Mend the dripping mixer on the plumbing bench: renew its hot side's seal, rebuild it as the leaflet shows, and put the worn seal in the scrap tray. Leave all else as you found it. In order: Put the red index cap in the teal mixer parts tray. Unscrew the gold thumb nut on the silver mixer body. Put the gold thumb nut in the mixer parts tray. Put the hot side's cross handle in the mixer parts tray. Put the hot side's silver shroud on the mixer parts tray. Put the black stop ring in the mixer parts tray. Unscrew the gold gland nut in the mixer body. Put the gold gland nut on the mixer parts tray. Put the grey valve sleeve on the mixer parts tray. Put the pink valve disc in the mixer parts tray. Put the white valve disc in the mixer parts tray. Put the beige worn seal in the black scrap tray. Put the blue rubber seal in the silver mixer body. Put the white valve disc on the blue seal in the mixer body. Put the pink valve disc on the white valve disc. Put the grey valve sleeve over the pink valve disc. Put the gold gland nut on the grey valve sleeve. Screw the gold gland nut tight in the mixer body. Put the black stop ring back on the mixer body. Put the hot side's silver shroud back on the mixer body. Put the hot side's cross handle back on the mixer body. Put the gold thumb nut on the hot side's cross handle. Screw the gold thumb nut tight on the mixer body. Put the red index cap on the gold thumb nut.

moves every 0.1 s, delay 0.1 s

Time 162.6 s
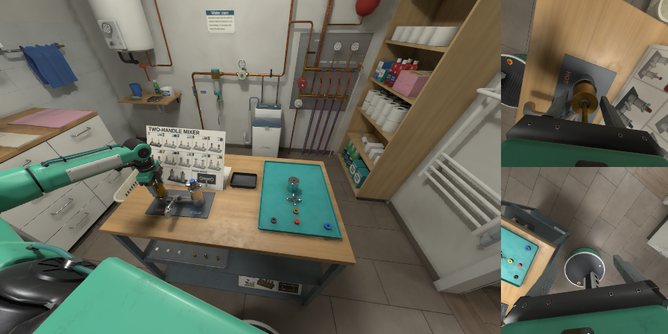C541 R629590279500600500558500418110e658559194 L394645377500600500501500600062e351571296

L500499499500553500500
L500499499500554500500
L500499499500554500500
L500499499500554501500
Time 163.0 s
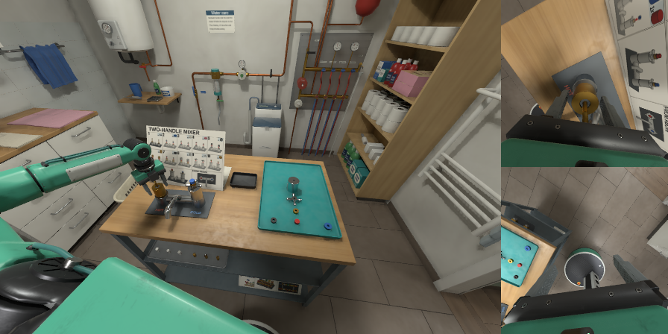C541 R629590279500600500558500418110e658559194 L394645377500600501572500569062e351571296

L500499499500553501500
L500499499500553500500
L500499499500554500500
L500499499500554500500
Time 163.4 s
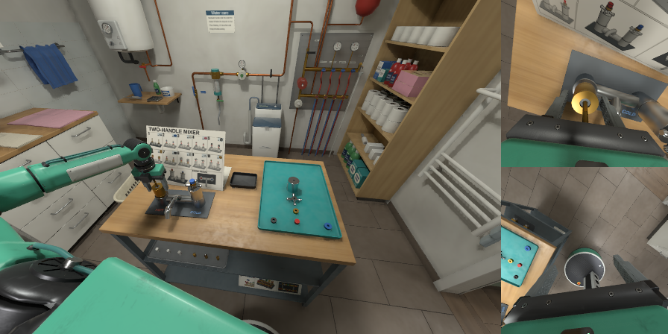C541 R629590279500600500558500418110e658559194 L394645377500600500600500497062e351571296

L500499499500554500500
L500499499500554500500
L500499498500553500500
L500499498500553500500
